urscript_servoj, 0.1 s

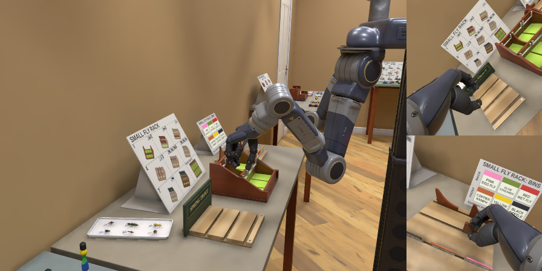R joints 14 31 24 60 28 -67 -37, 586 -326 54, 5 35 -94, 100 0 5, 4, tips 15 36 124, 24 54 125, 6 54 126, -10 40 66, -21 39 60. L joints 46 21 5 113 34 -112 -46, 376 393 220, 0 0 -100, -97 24 0, 24, tips 15 -27 124, 23 -66 126, 7 -66 125, -10 -40 66, -22 -39 59. Torso joints 722. Base. Camera 112 1344 576, 37 -89 -26, -93 -38 0
servoj([0.2475, 0.5396, 0.4218, 1.0459, 0.4874, -1.1761, -0.6524]) # right
rq_move(245) # right
set_thumb([0.015, 0.036, 0.124]) # right
set_index([0.024, 0.054, 0.125]) # right
set_middle([0.006, 0.054, 0.126]) # right
set_ring([-0.010, 0.040, 0.066]) # right
set_little([-0.021, 0.039, 0.060]) # right
servoj([0.8027, 0.3690, 0.0887, 1.9680, 0.5976, -1.9556, -0.7965]) # left
rq_move(192) # left
set_thumb([0.015, -0.027, 0.124]) # left
set_index([0.023, -0.066, 0.126]) # left
set_middle([0.007, -0.066, 0.125]) # left
set_ring([-0.010, -0.040, 0.066]) # left
set_little([-0.022, -0.039, 0.059]) # left
set_torso([0.722])
set_base([0.000, 0.000, 0.0000])

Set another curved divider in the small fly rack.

rq_move(255) # right
set_thumb([0.016, 0.040, 0.123]) # right
set_index([0.023, 0.052, 0.125]) # right
set_middle([0.006, 0.052, 0.124]) # right
rq_move(191) # left
set_index([0.023, -0.067, 0.126]) # left
set_ring([-0.010, -0.040, 0.065]) # left
